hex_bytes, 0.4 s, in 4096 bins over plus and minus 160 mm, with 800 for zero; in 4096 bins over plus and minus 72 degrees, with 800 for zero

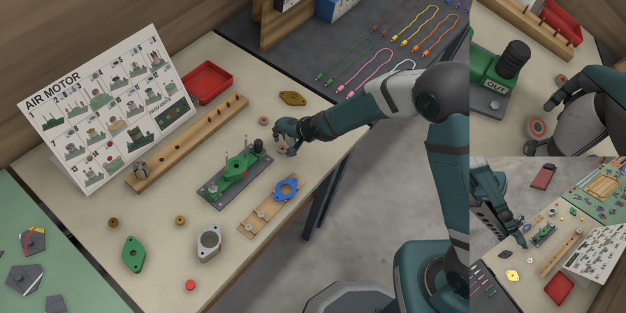R 142 941 703, -4 100 1, -50 -3 87, 29, tips 15 16 124, 16 77 125, 6 43 74. Base. Camera 964, 0 82 58, 100 0 0

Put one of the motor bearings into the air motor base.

7FE7FA7B980E7D87CBB36800800800800800800800800800800800800
